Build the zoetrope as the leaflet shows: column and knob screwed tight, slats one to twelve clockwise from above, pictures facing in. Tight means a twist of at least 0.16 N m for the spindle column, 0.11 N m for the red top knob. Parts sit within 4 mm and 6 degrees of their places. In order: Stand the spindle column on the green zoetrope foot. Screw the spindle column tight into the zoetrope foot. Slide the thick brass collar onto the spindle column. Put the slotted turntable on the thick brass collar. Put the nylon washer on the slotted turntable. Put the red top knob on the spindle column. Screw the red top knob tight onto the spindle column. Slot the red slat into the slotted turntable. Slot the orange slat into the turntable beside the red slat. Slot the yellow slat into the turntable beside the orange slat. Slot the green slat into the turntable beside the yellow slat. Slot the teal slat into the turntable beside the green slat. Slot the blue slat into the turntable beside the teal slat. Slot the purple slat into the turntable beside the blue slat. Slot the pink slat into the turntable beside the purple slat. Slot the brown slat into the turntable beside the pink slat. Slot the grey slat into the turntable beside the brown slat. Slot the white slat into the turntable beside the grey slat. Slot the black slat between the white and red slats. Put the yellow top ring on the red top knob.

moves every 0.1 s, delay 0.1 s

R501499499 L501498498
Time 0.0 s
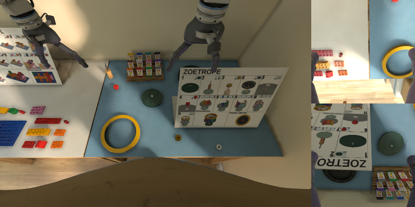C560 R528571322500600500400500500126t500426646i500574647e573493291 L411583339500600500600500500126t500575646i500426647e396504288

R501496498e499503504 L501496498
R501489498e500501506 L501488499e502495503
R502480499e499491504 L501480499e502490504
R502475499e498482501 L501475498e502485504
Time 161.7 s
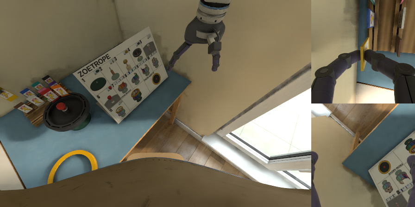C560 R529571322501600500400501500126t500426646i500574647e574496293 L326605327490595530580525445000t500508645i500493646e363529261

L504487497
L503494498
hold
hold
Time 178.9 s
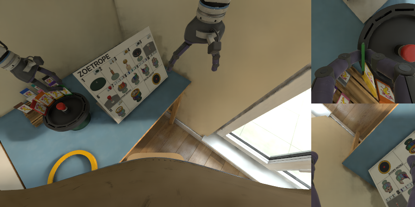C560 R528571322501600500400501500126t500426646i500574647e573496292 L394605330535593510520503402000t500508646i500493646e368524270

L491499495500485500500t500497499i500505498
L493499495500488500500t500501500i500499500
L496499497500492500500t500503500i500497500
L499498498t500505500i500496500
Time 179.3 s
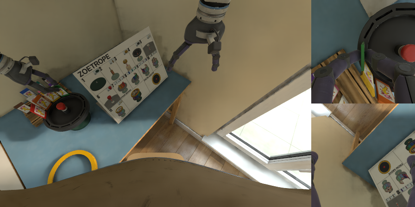C560 R528571322500600500400500500126t500426646i500574647e573496292 L390605328531594516539503408002t500509646i500491647e365526264

Lt500509500i500492500
Lt500506500
hold
Li500498500
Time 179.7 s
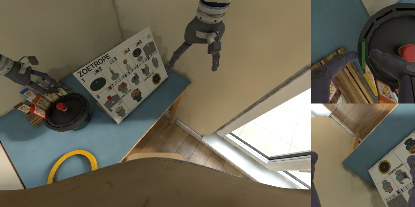C560 R528571322501600500400501500126t500426646i500574647e573496292 L390605328531593517540503408017t500517646i500484647e364526263

hold
hold
L502484499
L500470500
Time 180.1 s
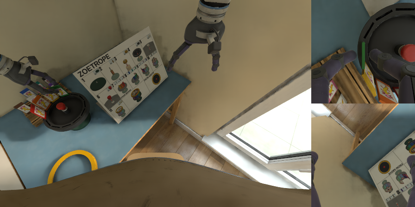C560 R528571322501600500400501500126t500426646i500574647e573496292 L390605328531594517540503408018t500517646i500483647e364526263

L493465502501497501500
L484470505502494501500
L471487510504489502500e500493497
L460508515505486503500e499502499
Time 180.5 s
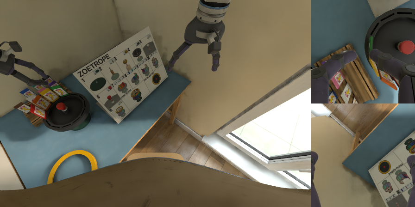C560 R528571322500600500400500500126t500426646i500574647e573496293 L385592330530593521546506411018t500517646i500483647e364522262

L453522518506483505500
L450529519506481506500
L448533520507480506500
L448533520507481506500
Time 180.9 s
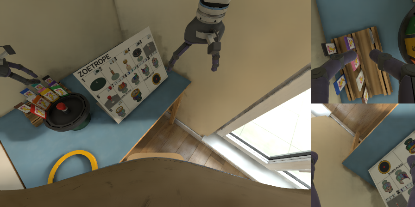C560 R528571322501600500400501500126t500426646i500574647e573496293 L365603339517592534566515426018t500517646i500483647e364525262

L452529519506482506500
L457525519505483507500
L469518514504488506500
L478513509503491504500
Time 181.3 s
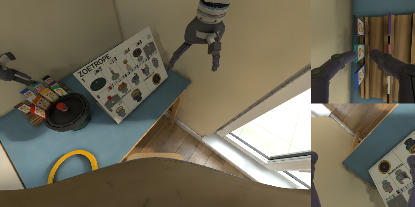C560 R529571322501600500400501500126t500426646i500574647e574496292 L345615347501591542580525445018t500517646i500483647e366532268

L489506504
L498501500
L501498498501500501500
L501498498501500501500
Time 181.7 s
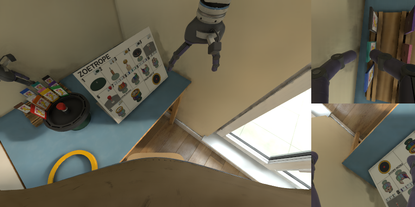C560 R529571322501600500400501500126t500426646i500574647e574496292 L340617349497590544582528450018t500517646i500483647e368536271

hold
hold
L502506500
L503513501
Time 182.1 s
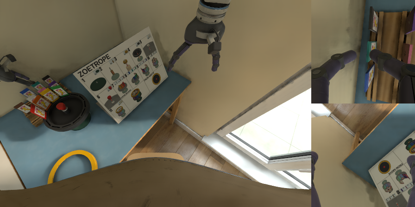C560 R529571322501600500400501500126t500426646i500574647e574496292 L340618349496589545582528450018t500517646i500483647e368536271

L503515500
L502512498t500495500i500505500
L502509498
L502506499t500495500i500505500
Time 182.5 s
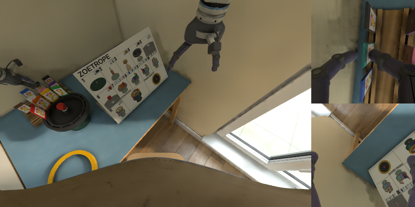C560 R529571322501600500400501500126t500426646i500574647e574496292 L341624350496590544582528450013t500515646i500485647e369540272

L502504499t500495500i500505500
L502501499t500495500i500505500
Lt500495500i500505500
L501498498t500499499i500502499
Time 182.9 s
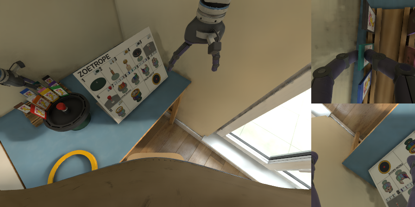C560 R529571322501600500400501500126t500426646i500574647e574496292 L341626350496589545582528450002t500509646i500490647e370541273

Lt500496498i500508496
Lt500492496i500515493
Lt500488494i500518491
Li500516492
Li500516492
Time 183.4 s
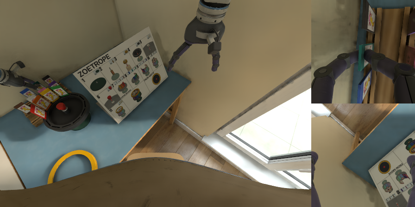C560 R529571322501600500400501500126t500426646i500574647e574496292 L341627350496589545582528450000t500508645i500492646e370541273

L502497498t500489495
Li500517492
hold
hold
L502486498
